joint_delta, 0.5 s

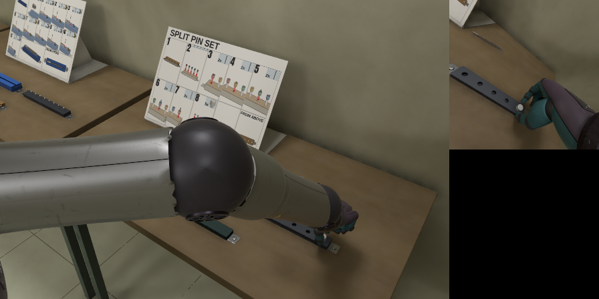R joints 33 88 34 57 -11 9 -45, 727 -117 29, 6 2 -100, 96 26 6, 11, tips 15 28 125, 15 66 126, 7 44 74, -10 40 66, -21 39 59. Torso joints 838. Base. Camera 181 -442 725, 50 62 -61, 78 -63 0

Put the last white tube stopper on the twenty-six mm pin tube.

R497505500495500498500491t500506500i500493500m500500500r500500499l500500500 B500500500
